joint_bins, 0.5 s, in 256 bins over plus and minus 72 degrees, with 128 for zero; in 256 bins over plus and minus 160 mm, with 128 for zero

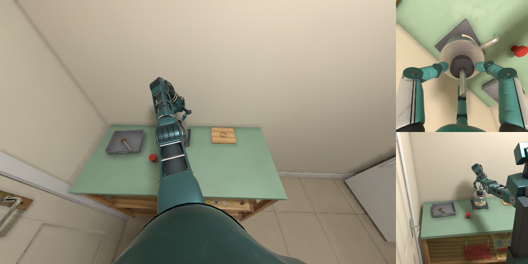R joints -11 68 40 -36 -98 -102, 688 67 169, 4 8 -100, -29 96 7, 58, tips 0 -39 151, 33 19 152, -31 18 151. Torso joints 661. Base. Camera 109 -8 714, 66 -6 -75, -9 -100 0

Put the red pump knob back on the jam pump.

120 125 161 123 112 91 110 128 130 129 127 128 128 129 128 128 128 128 128 128
